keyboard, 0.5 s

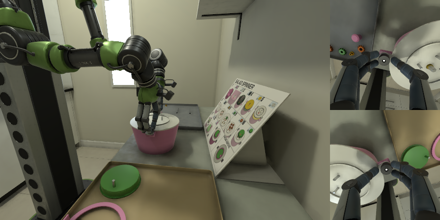R -53 203 472, -2 100 -5, -41 -6 -91, 26, tips 0 -22 145, 12 21 147, -12 21 147. L -32 204 697, 0 100 5, 0 5 -100, 26, tips 0 22 145, 12 -21 146, -12 -21 146. Base. Camera 336, 0 29 96, 100 1 0

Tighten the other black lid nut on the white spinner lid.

R> d1 f1 e22 x24 thumb 0 17 -9 index 0 -13 -5 middle 0 -12 -5 L> a1 e22 x21 thumb 0 -4 -1 index 0 4 -1 middle 0 2 -1
